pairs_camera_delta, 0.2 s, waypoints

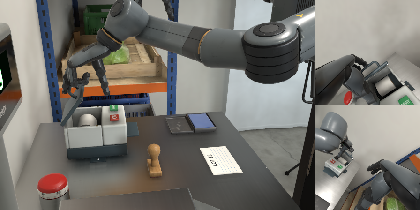R -17 -269 974, 0 91 40, -99 6 -14, 96, tips 17 -13 122, 29 106 124, 6 107 125, -18 107 121. L -187 -39 840, -5 92 40, 99 -1 16, 62, tips 17 7 124, 28 -99 125, 6 -44 75, -13 -40 67. Camera 482, 0 -91 -40

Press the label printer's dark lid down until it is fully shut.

R: position x=+0 y=+0 z=+0 | L: position x=+25 y=+13 z=+10 rotation rx=+0.0 ry=+0.9 rz=-2.1 grip=-1 thumb thumb_x=+0 thumb_y=+0 thumb_z=+0 index index_x=+0 index_y=+0 index_z=+0 middle middle_x=+0 middle_y=+0 middle_z=+0 ring ring_x=+0 ring_y=+0 ring_z=+0
